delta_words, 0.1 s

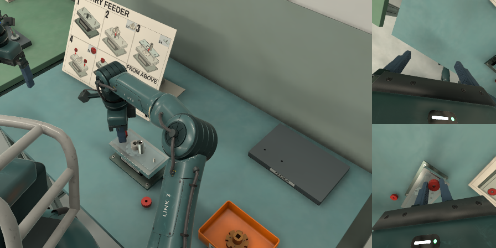R -176 789 684, 0 100 0, -9 0 100, 27. L -493 695 812, 0 100 0, 94 0 -35, 110. Base. Camera 874, 0 74 67, 100 0 0

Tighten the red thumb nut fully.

R right 0 cw 25 open 14 L right 0 B500500500
